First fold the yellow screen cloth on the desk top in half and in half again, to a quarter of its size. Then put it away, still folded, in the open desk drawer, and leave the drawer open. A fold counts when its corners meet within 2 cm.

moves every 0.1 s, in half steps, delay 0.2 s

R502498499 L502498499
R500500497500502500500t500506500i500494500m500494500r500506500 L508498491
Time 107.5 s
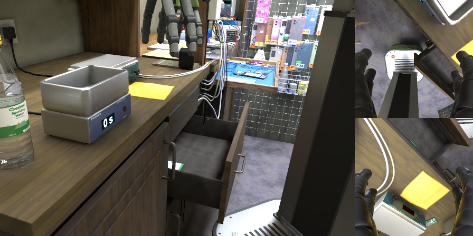C523 R505530483500600500544500410126t518426647i518574647m482574647r482426647e576484459 L494521398500600500456500590126t518574647i518426647m482426647r482574647e568473382

R498500494500504500500t500512500i500489500m500489500r500511500 L516500481
R494502492500506500500t500511500i500489500m500489500r500511500 L525500469
R492504489500508500500t500509499i500490499m500490499r500510499 L530498463
R489504485501512502500t500506500i500489500m500489500r500511500 L533498461
R485506483501514502500t500505500i500489500m500489500r500511500 L533500461
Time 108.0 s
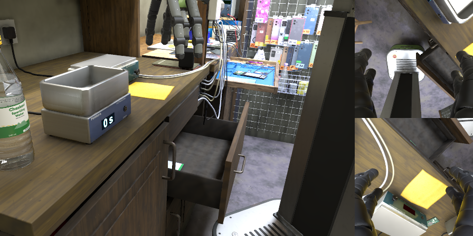C523 R503531481501600500540500408106t518439647i518561647m482561647r482439647e575485460 L498521392500600500456500590126t518574647i518426647m482426647r482574647e572475380

R484508482500514500500t500505500i500488500m500488500r500512500 L532500459
R483510480498516501500t500507500i500489500m500489500r500511500 L530500460
R480512480498516501500t500508500i500489500m500489500r500511500 L530500460
R480514480500518500500t500508500i500488500m500488500r500512500 L530498460
R482516479500518500500t500509500i500488500m500488500r500512500 L528498464
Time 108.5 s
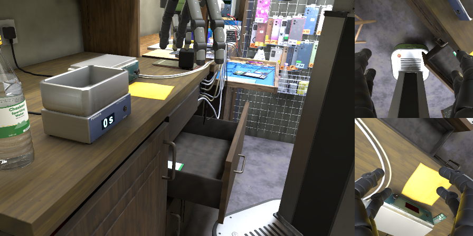C523 R498534476500600500527500404079t518449647i518544647m482544647r482456647e571487461 L506521382500600500456500590126t518574647i518426647m482426647r482574647e581477376

R482516479500518503500t500509500i500488500m500488500r500512500 L523498471
R480516480500516503500t500509500i500495500m500495500r500505500 L515500484
R480516480500516500500t500511500i500495500m500495500r500505500 L508500494
R480516480500518500500t500512500
R480516480498518501500t500507499i500486497m500486497r500514497
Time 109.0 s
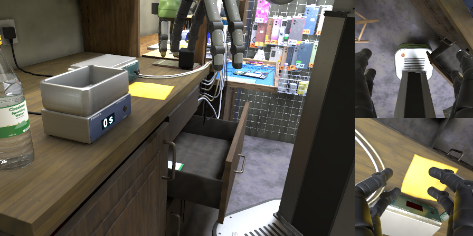C523 R492539471500600500511500401051t518464647i518531647m482531647r482469647e567489462 L511521375500600500456500590126t518574647i518426647m482426647r482574647e585477374

R481516481498518501500t500501500i500499500m500499500r500501500
R482516479500516500500t500505499i500495499m500495499r500505499
R482516479501516502500t500502500i500505501m500505501r500495501
R480518480500518503500
R480520480498518501500
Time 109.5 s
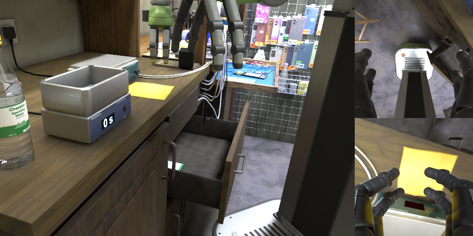C523 R486544465500600501495501400035t518473646i518524646m482524646r482476646e562491463 L511521375500600500456500590126t518574647i518426647m482426647r482574647e585477374

R481520481500516500500
R484522482500514500500
R485522483500514503500
R491524487498512501500
R493522490498508501500
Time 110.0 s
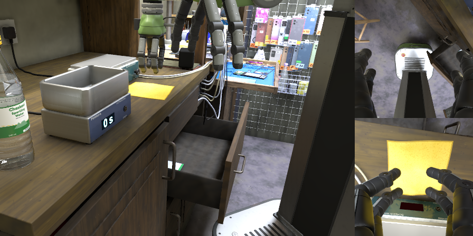C523 R481550460500600500480501402039t518473646i518527647m482527647r482473647e558492462 L510521375500600500456500590126t518574647i518426647m482426647r482574647e585477374

R496518495
R500516497
R502510499
hold
hold
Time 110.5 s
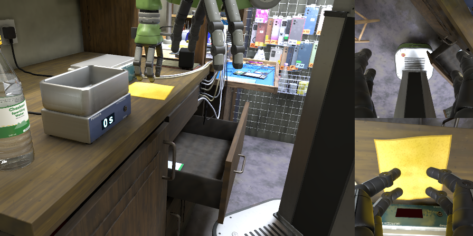C523 R480555459500600500476500403039t518473646i518527647m482527647r482473647e557493462 L511521375500600500456500590126t518574647i518426647m482426647r482574647e585477374

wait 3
R503496500 L503498498
hold
hold
R503502500
R501514502500502500500
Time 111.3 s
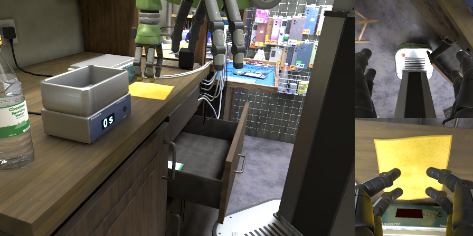C523 R480555459500600500476500403039t518473646i518527647m482527647r482473647e557493462 L511521375500600500456500590126t518574647i518426647m482426647r482574647e585477374

R500526503
R500528503
R500522503
R501514502
R502504499501500502500
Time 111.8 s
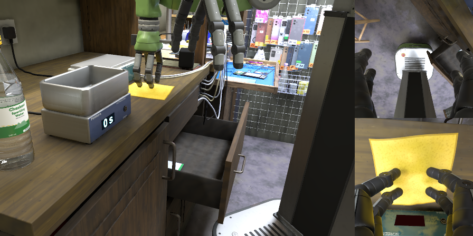C523 R479561460500600500476500403039t518473646i518527647m482527647r482473647e556493462 L511521375500600500456500590126t518574647i518426647m482426647r482574647e585477374

R502498499
hold
hold
R503502500
R503506500
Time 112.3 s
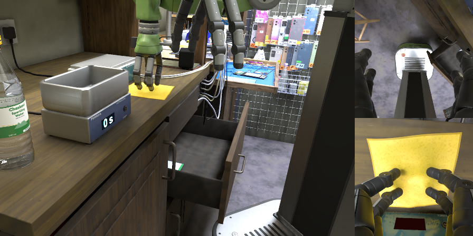C523 R479561460500600500476500403039t518473646i518527647m482527647r482473647e556493462 L511521375500600500456500590126t518574647i518426647m482426647r482574647e585477374

R503508500
R500508500
R500508500
R503508500
R503498500
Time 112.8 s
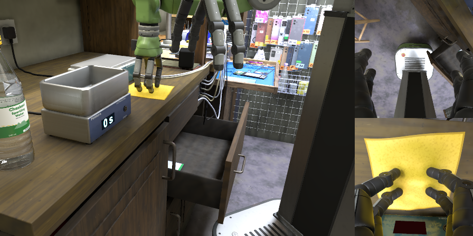C523 R479563460500600500476500403039t518473646i518527646m482527646r482473646e556493462 L511521375500600500456500590126t518574647i518426647m482426647r482574647e585477374

Rm500501500
Ri500501500
hold
hold
hold
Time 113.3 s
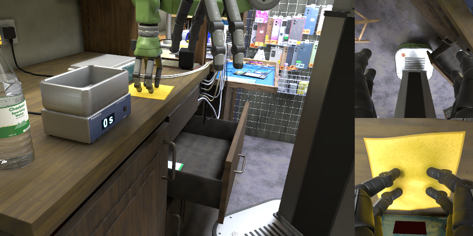C523 R479563460500600500476500403039t518473646i518528646m482528646r482472646e556493462 L511521375500600500456500590126t518574647i518426647m482426647r482574647e585477374

hold
R504500499
R504502499
R502502499
R502504499
hold
R503502500t500501500i500499500m500499500r500501500
Rt500504500i500496500m500496500r500505500
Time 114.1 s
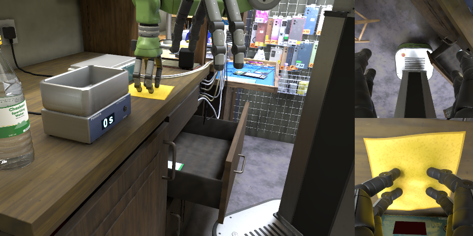C523 R479563460499600500476500403039t518473646i518528646m482528646r482472646e556493462 L511521375500600500456500590126t518574647i518426647m482426647r482574647e585477374

R503504500
Rt500504500m500496500
Rt500504500i500496500m500496500r500504500
Rt500504500m500496500r500504500
Rt500504501i500497501m500496501r500504501
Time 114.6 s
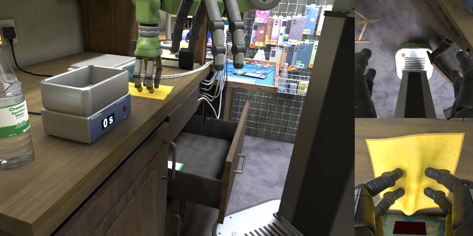C523 R479564460499600500476500403030t518478646i518524646m482523646r482477646e556493462 L511521375500600500456500590126t518574647i518426647m482426647r482574647e585477374

Rt500504501i500497501m500496501r500504501
Rt500504500i500496500m500496500r500504500
Rt500506500i500495500m500494500r500505500
R503504500t500506500i500495500m500494500r500505500
Rt500505500i500496500m500495500r500505500
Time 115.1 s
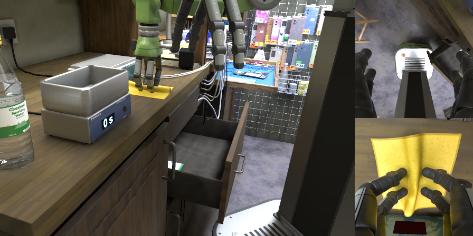C523 R479563460499600500476500403019t518484647i518519646m482518647r482483647e556493462 L511521375500600500456500590126t518574647i518426647m482426647r482574647e585477374

Rt500505500i500496500m500495500r500505500
Rt500505500i500496500m500495500r500505500
Rt500505500i500496500m500495500r500505500
Rt500505500i500496500m500495500r500505500
Rt500505500i500496500m500495500r500505500
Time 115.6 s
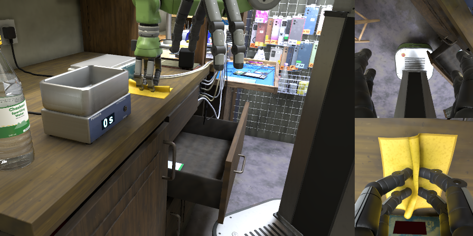C523 R479563460500600500476500403004t518493646i518513646m482510647r482490647e556493462 L511521375500600500456500590126t518574647i518426647m482426647r482574647e585477374

Rt500505500i500496500m500495500r500505500
Rt500505500i500495500m500494500r500506500
Rt500501499i500494499m500493499r500507499
Rt500504498i500495498m500494498r500506498
R504506499t500511495i500487494m500486493r500514493
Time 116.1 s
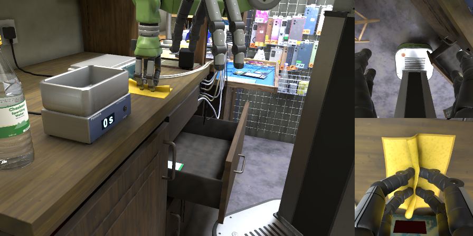C523 R479563460499600500476500403001t518495648i518511648m482508648r482492648e556493462 L511521375500600500456500590126t518574647i518426647m482426647r482574647e585477374

Rt500516493i500481491m500479489r500521489
R503504500t500518491i500477489m500476487r500524487
hold
hold
R503484500
R504468502
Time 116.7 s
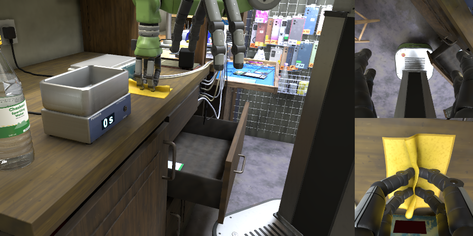C523 R479563460499600500476500403000t518496648i518511647m482508648r482492648e556493462 L511521375500600500456500590126t518574647i518426647m482426647r482574647e585477374

R505454506
R509448508499502498500
R513446515499506498500
R517452520499508498500
R517464523502508499500
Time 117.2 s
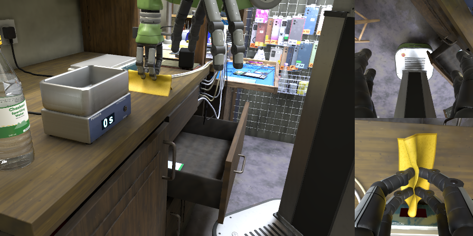C523 R481552462500600500474500404000t518496648i518511647m482507648r482492648e558492462 L511521375500600500456500590126t518574647i518426647m482426647r482574647e585477374

R515476521502510499500
R509488513
hold
hold
hold
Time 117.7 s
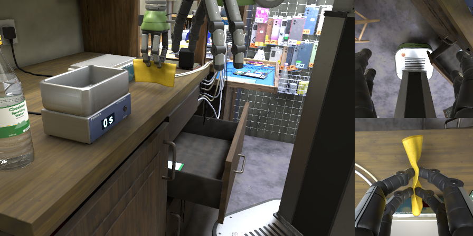C523 R484546466500600500468500405000t518496648i518511647m482508648r482492648e560492463 L511521375500600500456500590126t518574647i518426647m482426647r482574647e585477374

hold
hold
hold
hold
hold
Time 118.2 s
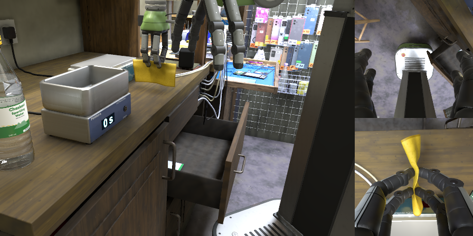C523 R484546466500600500468500405000t518496648i518511647m482508648r482492648e560492463 L511521375500600500456500590126t518574647i518426647m482426647r482574647e585477374

hold
hold
hold
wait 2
R501502494512500496500
R499506488526500491500
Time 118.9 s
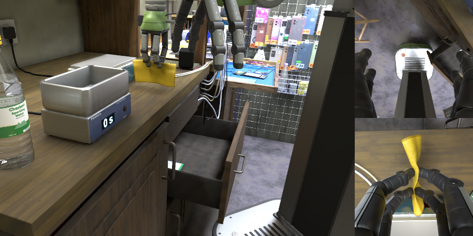C523 R484546466500600500468500405000t518496648i518511647m482508648r482492648e560492463 L511521375500600500456500590126t518574647i518426647m482426647r482574647e585477374

R495508484533500488500
R495508479535500490500
R494510475535500490500
R493514473535500490500
R492520469532500489500
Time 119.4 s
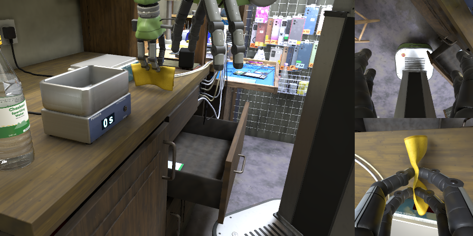C523 R482549462510595528469530410000t518496648i518511647m482507648r482492648e552491460 L511521375500600500456500590126t518574647i518426647m482426647r482574647e585477374

R491524464528500491500
R489526461522500493500
R489528461516500495500
R490528463510500497500
R490526463506500498500
